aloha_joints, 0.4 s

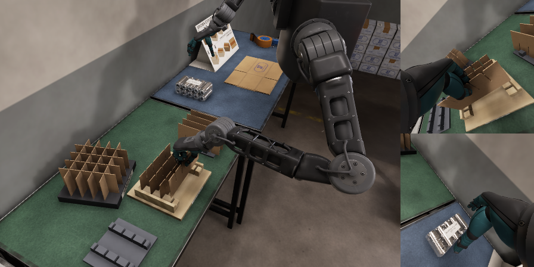R joints 1 118 -38 138 26 -28 89, 374 -390 1047, 0 0 -100, 100 0 0, 96, tips 15 -12 123, 21 106 124, 4 106 125, -13 107 122. L joints -24 53 -3 129 34 -50 11, 407 289 954, 10 2 -100, -92 39 -8, 0, tips 15 -39 124, 24 -51 125, 6 -52 125, -10 -43 56. Torso joints 481. Camera 353 1003 1678, 0 -77 -64, -100 -3 3
[-0.418, 0.921, -0.051, 2.251, 0.593, -0.867, 0.201, 0.00, 0.015, -0.039, 0.124, 0.024, -0.051, 0.125, 0.006, -0.052, 0.125, -0.010, -0.043, 0.056, 0.016, 2.068, -0.657, 2.413, 0.456, -0.481, 1.556, 1.00, 0.015, -0.012, 0.123, 0.021, 0.106, 0.124, 0.004, 0.106, 0.125, -0.013, 0.107, 0.122, 0.481]

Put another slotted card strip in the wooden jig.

[-0.417, 0.903, -0.062, 2.250, 0.556, -0.872, 0.208, 0.00, 0.019, -0.050, 0.120, 0.022, -0.045, 0.122, 0.005, -0.048, 0.123, -0.010, -0.043, 0.056, 0.017, 2.069, -0.658, 2.413, 0.455, -0.480, 1.556, 1.00, 0.015, -0.012, 0.123, 0.021, 0.106, 0.124, 0.004, 0.106, 0.125, -0.013, 0.107, 0.122, 0.481]
